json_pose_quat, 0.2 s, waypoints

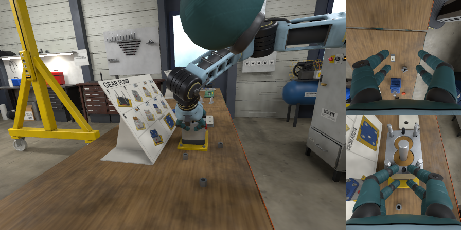R 540 -150 97, 17 -69 -71, -97 -24 0, 16, tips 19 -16 131, 19 16 131, -19 15 131, -19 -15 131. L 380 377 310, 0 0 -100, -96 -27 0, 57, tips 18 37 131, 19 -36 131, -19 -37 131, -19 37 131. Base. Camera 341 387 294, 44 -86 -27, -90 -44 -5
{"right": {"position": [0.540, -0.150, 0.097], "rotation": [0.237, 0.727, -0.570, 0.301], "gripper": 0.016, "thumb": [0.019, -0.016, 0.131], "index": [0.019, 0.016, 0.131], "middle": [-0.019, 0.015, 0.131], "ring": [-0.019, -0.015, 0.131]}, "left": {"position": [0.380, 0.377, 0.310], "rotation": [0.000, 0.797, -0.603, -0.001], "gripper": 0.057, "thumb": [0.018, 0.037, 0.131], "index": [0.019, -0.036, 0.131], "middle": [-0.019, -0.037, 0.131], "ring": [-0.019, 0.037, 0.131]}, "base": [0.000, 0.000, 0.000]}

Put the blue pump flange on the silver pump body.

{"right": {"position": [0.540, -0.150, 0.117], "rotation": [0.234, 0.729, -0.570, 0.299], "index": [0.019, 0.015, 0.131], "ring": [-0.019, -0.016, 0.131]}, "left": {"rotation": [-0.001, 0.796, -0.605, -0.001], "gripper": 0.058, "index": [0.019, -0.037, 0.131], "ring": [-0.019, 0.038, 0.131]}}
